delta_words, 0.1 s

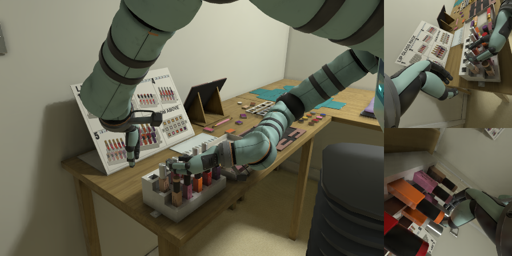R -41 345 637, -74 20 64, -65 0 -76, 24, tips 13 21 104, 18 58 105, 4 57 106. L -131 292 556, 0 100 0, 6 0 -100, 21, tips 13 -22 104, 18 -56 105, 4 -56 105. Base. Camera 466, 0 37 93, 100 0 0

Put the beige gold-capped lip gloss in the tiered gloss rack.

R right 1 up 5t500500500i500500500m500500500 L right 0 tipaway 0 open 1t500500500i500500500m500500500
